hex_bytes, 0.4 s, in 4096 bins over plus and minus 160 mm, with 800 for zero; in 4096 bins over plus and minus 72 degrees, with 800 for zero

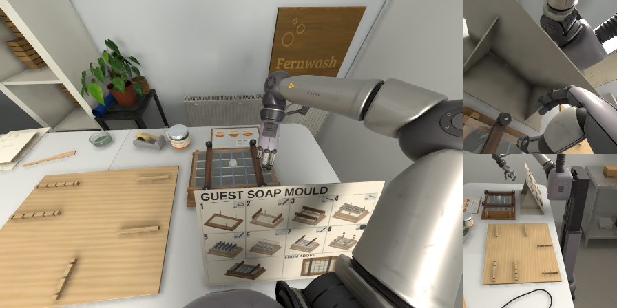R 106 356 290, 0 100 0, -25 -1 -97, 45, tips 12 11 104, 20 68 105, 5 68 105, -9 34 55. Base. Head -6 49. Camera 561, 0 75 66, 100 0 0

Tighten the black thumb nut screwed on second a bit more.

8007FB7F480080080072F800800800800800800800800800800800800800800800800800
